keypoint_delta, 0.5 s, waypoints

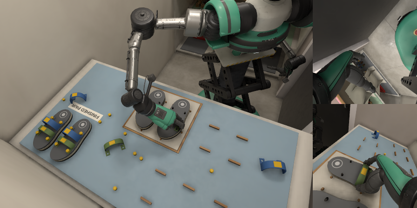R -9 690 401, 15 96 25, 87 -1 -49, 75, tips 16 4 125, 24 94 128, 7 93 126, -10 43 56, -22 42 50. L 663 944 872, -37 61 70, -82 -57 7, 96, tips 15 12 123, 21 -106 124, 4 -106 125, -13 -107 122, -28 -104 102. Base. Camera 1596, -8 81 58, 99 10 0

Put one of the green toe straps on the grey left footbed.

R499503499496499502506499496t500496500i500502499m500502500r500500500l501500500 L500500500 B500500500
